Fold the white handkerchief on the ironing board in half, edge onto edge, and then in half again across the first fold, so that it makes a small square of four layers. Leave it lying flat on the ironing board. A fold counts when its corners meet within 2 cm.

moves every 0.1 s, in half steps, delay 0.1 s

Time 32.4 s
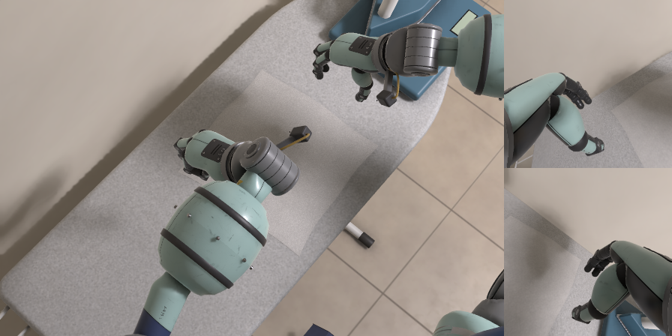C567 R549814425501600501420500560063t515510625i524586626m506587625r490540566e651753391 L501809380499600500580500440062t515490625i524413626m506413625r490460566e479772295

R466564493500496503500m500502500 L551582515501496499500e528516529
R470568495499496501500 L545586515501496499500e528534529
R479562495 L532580511e519544520
R489554494 L524570505
R496538496 L516550502
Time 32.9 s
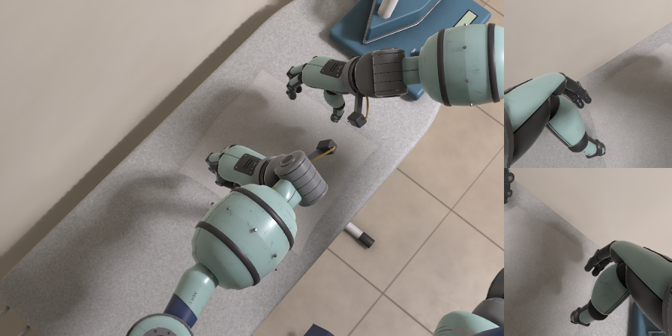C567 R541831424500600500419500558070t515505625i524589626m506589625r490540566e639752396 L511830384500600500581500442070t515495625i524411626m506411626r490460566e485779301

R502526496 L507534499
R504516499 L504522499
R504506499
hold
hold
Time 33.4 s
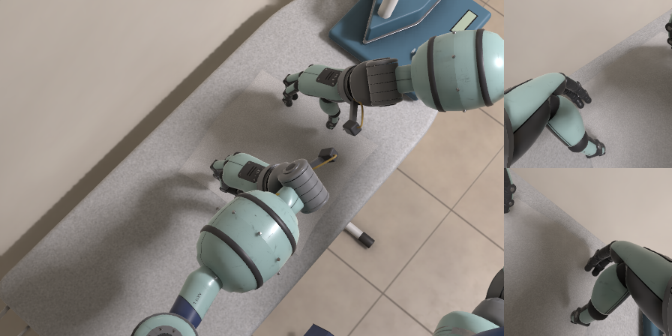C567 R540836424500600500419500558070t515504625i524589626m506589625r490540566e638754397 L512836385500600500581500442070t515495625i524411626m506411626r490460566e485782301

L502498496
hold
R506496497
R507496496
R507496496
